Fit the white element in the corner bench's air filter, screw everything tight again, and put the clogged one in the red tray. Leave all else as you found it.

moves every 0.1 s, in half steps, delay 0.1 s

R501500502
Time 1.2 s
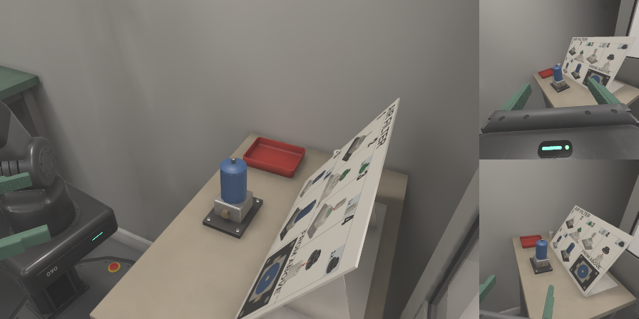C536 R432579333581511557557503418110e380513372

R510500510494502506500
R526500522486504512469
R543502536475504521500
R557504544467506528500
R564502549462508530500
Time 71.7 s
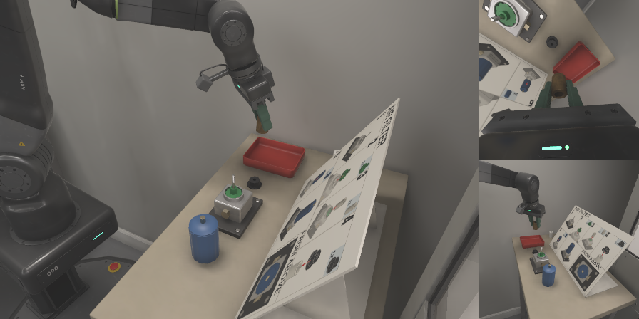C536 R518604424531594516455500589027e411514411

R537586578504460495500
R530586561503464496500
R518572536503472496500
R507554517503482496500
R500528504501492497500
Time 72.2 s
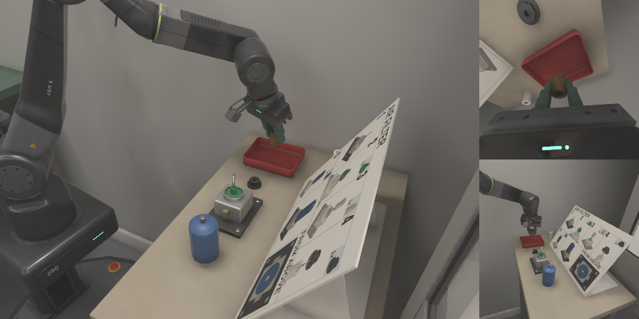C536 R524621435528593525434500575027e426521416

R498510501
hold
hold
R497516499
R497534499
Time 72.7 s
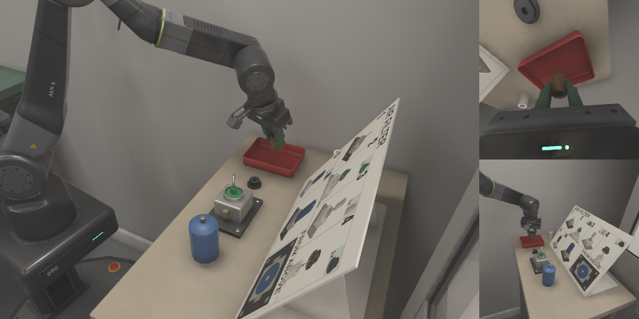C536 R524625436528593525433500574027e427522416

R497540499
R497532499
R497522499
R497514499
R497506499
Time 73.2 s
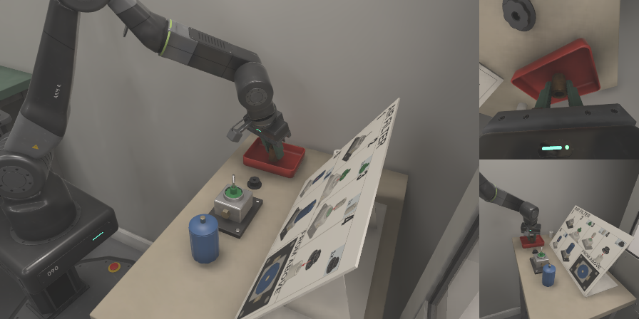C536 R524632436528593525433500574027e431524417

hold
hold
R497500499500498500519
hold
hold
hold
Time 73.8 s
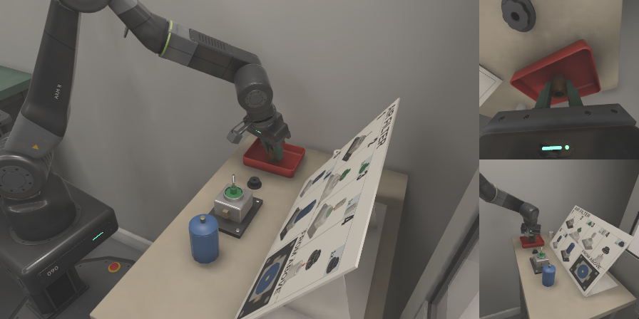C536 R524633436528593525433500574035e431524417

R499498498
hold
hold
hold
R494476497
R493452495500502500506
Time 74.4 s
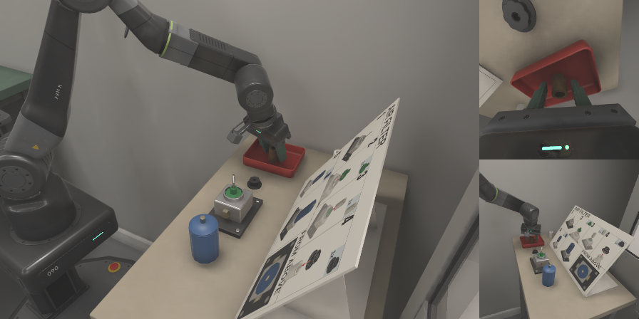C536 R524632435528593525433500574046e430523417

R499428498501508497500
R514422504501514497500
R551440501503522496500
R590470493503528494500
R611492481505532493500
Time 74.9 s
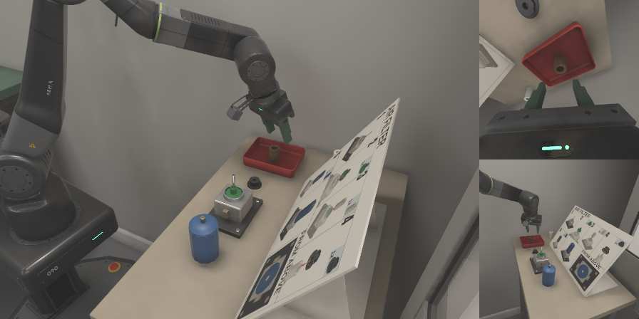C536 R534616435534591522445501584052e429523417

R610500475504532491500
R599506472504528491500
R586510477505524493500
R562516484503518494500
R537518493502512495500
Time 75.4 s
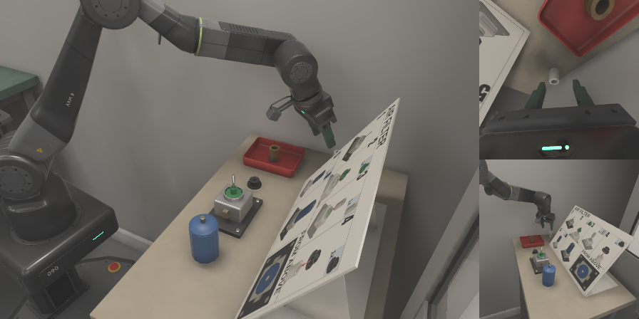C536 R558618429544589516466500594052e445534418

R517510497
hold
hold
hold
R502518503
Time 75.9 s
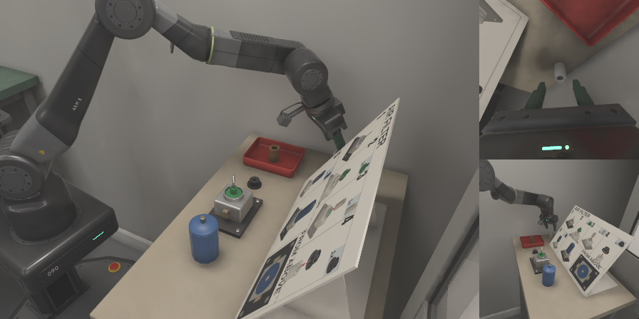C536 R561620429545588515468500595052e447535418

R508538507
R515550510
R517548509
R515538506
R509526504
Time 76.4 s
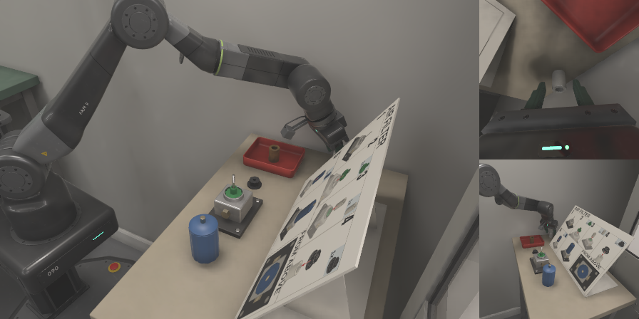C536 R565632431545588515468500595052e453542420

R504512503
hold
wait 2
R497498499500500500471
hold
hold
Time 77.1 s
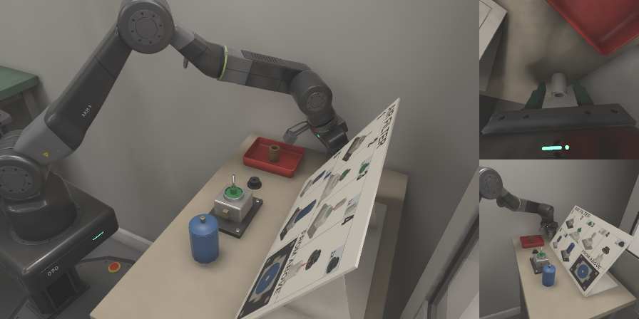C536 R566634431545588515468500595052e454543420

hold
hold
hold
R497498499502500499494
hold
hold
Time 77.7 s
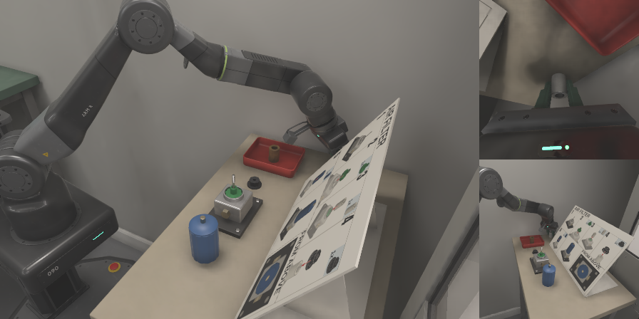C536 R566634431546588515468500595027e454543420

hold
R492474498
R483450494500502500500
R463432479500508500500
R444430465498512501500
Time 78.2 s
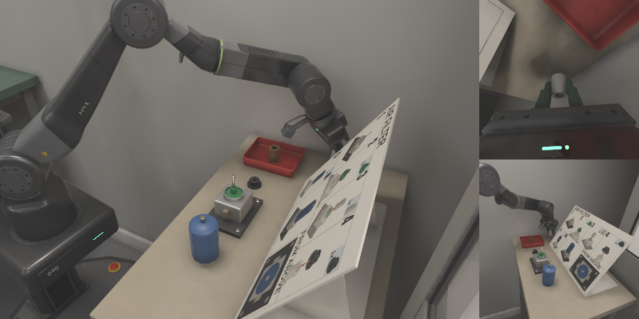C536 R560623429546588514472500596027e449537419

R427432452499516503500
R416442444499518503500
R410452438499518503500
R407458437498518501500
R407462437500518500500
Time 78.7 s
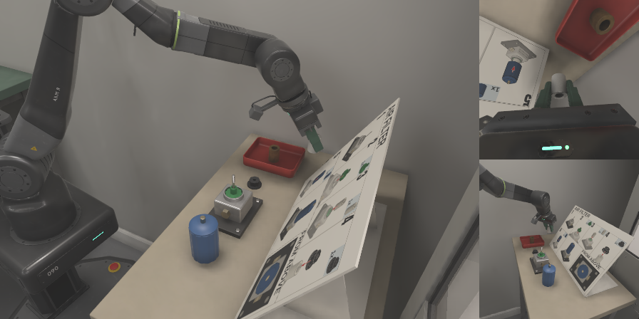C536 R540611415547588507486500599027e428521412

R407464435500518500500
R406468434498518501500
R405472432498518501500
R405476432500518500500
R406478434500518500500
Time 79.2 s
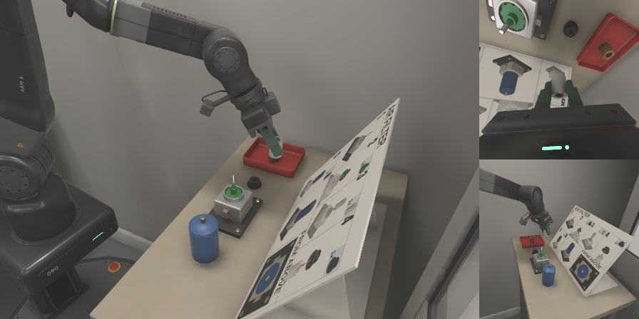C536 R513602396548588498504500600027e405512406

R412486437500518500500
R423494445500516500500
R446506461500510500500
R468516476498506501500
R485514490498504501500
